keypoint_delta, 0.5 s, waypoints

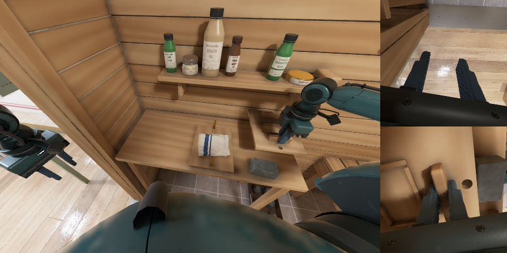R 353 400 320, 0 100 -1, -18 -1 -98, 14. L -391 385 188, 0 100 0, -36 0 -93, 39. Base. Head -12 46. Camera 515, 0 72 70, 100 0 0

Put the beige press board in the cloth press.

R312488469497499491502500517 L500500500 B500500500
